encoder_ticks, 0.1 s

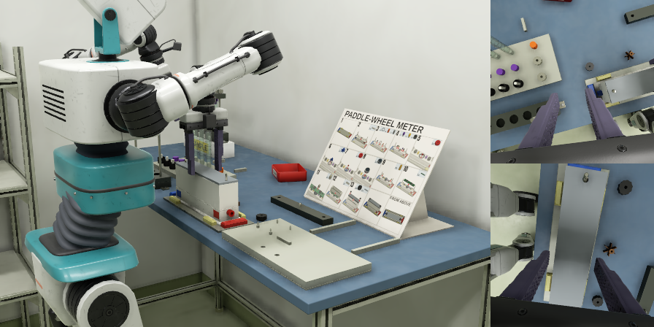R joints 111 5 -105 102 -71 74 3, 353 43 129, 0 0 -100, 100 -3 0, 74. L joints 103 72 -72 134 99 -97 53, 373 263 249, 33 -6 -94, -18 -98 0, 44. Torso joints 383. Base. Camera -457 -1385 550, 54 81 -24, 83 -55 -1
3311,2101,856,3204,1237,2890,2087,74,3221,2862,1229,3567,3172,940,2650,44,383,0,0,2048

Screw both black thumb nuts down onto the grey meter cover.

3318,2103,864,3202,1245,2898,2085,74,3221,2862,1229,3568,3172,940,2650,44,383,0,0,2048
